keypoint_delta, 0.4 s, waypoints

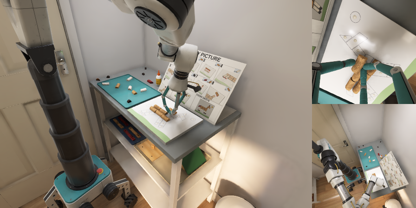R 67 481 677, -14 97 18, -78 0 -62, 13, tips 0 -29 199, 4 1 200, -5 2 200. Base. Camera 532, 0 55 84, 100 0 0

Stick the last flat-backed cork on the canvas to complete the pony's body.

R500513500490499493510500509t500504499i493497498m509496497
